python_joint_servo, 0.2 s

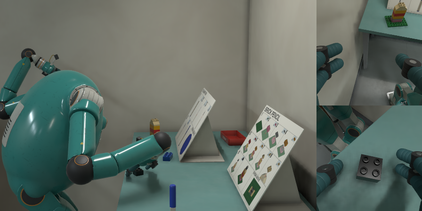R joints -5 55 28 129 113 -92 -2, 240 -278 23, -14 76 -63, 92 33 20, 72, tips 0 -45 145, 12 44 146, -12 44 147. L joints -36 22 129 135 -35 96 -108, 87 410 305, 80 -15 -58, -18 -98 0, 72, tips 0 45 145, 12 -44 147, -12 -44 147. Torso joints 378. Base. Camera -225 -1792 548, 34 93 -17, 94 -34 -1
right.servo_j([-0.086, 0.961, 0.494, 2.245, 1.969, -1.612, -0.035])
right.gripper.move(0.072)
right.move_thumb(0.000, -0.045, 0.145)
right.move_index(0.012, 0.044, 0.146)
right.move_middle(-0.012, 0.044, 0.147)
left.servo_j([-0.622, 0.377, 2.253, 2.356, -0.610, 1.677, -1.877])
left.gripper.move(0.072)
left.move_thumb(0.000, 0.045, 0.145)
left.move_index(0.012, -0.044, 0.147)
left.move_middle(-0.012, -0.044, 0.147)
torso.move(0.378)
base.move(0.000, 0.000, 0.000)

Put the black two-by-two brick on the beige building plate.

right.servo_j([-0.088, 0.954, 0.487, 2.244, 1.953, -1.607, -0.046])
right.gripper.move(0.073)
right.move_thumb(0.000, -0.046, 0.145)
right.move_index(0.012, 0.044, 0.147)
left.servo_j([-0.623, 0.378, 2.254, 2.358, -0.609, 1.674, -1.875])
